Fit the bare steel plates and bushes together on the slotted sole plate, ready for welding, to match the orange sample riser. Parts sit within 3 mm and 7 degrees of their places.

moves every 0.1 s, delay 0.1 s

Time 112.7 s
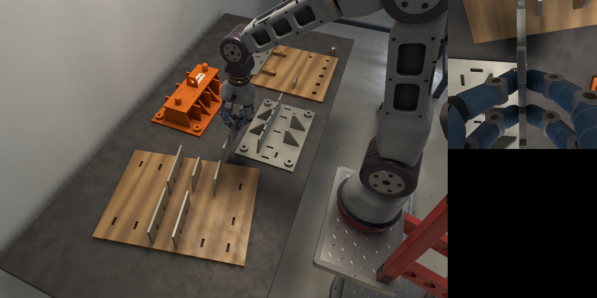C549 R513670424500600499405500532000t518493646i518508646m482508647r482492646e582556385

R551495529500503499500
R551496529500503499500
R551498528500503499500
R550499528501503499500
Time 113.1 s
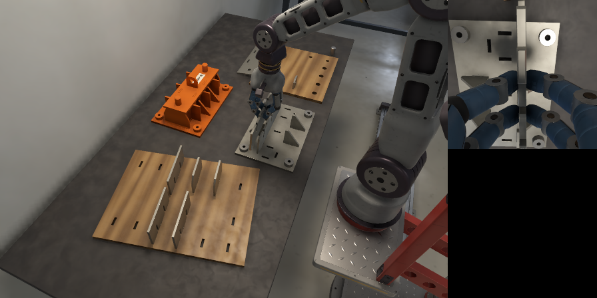C549 R534669436500600499407500536000t518493646i518508646m482508647r482492646e592554383

R543503526500503499500
R535507522
R521519513500501499500
R509528505
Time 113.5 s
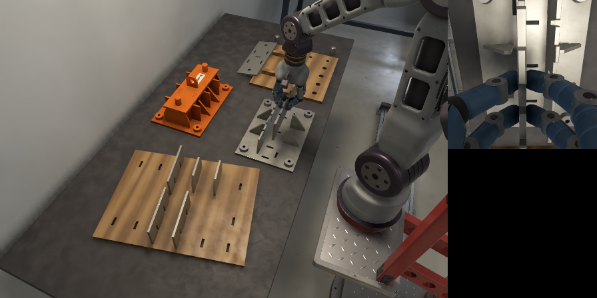C549 R552671446500600499408500540000t518493646i518508646m482508647r482492646e596554384

R501538501
R499540500
R499533499
R499522499
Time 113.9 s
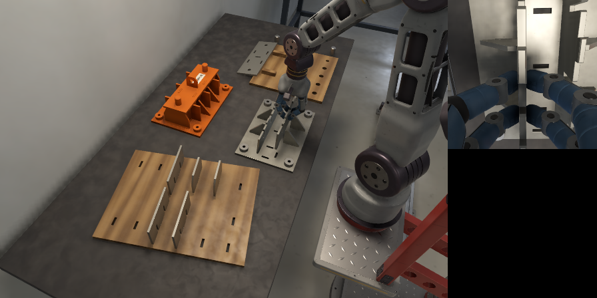C549 R554686447501600499408501540000t518493646i518508646m482508647r482492646e590555393

R500510499
R500502500
hold
hold
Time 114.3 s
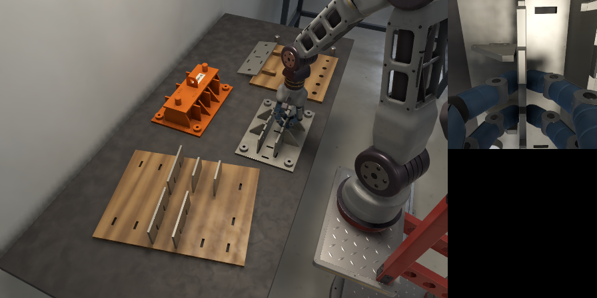C549 R554693447501600499408501540000t518493646i518508646m482508647r482492646e587557397

hold
R502498500500500501500
R503500500
R502502500501499501500
R501505500
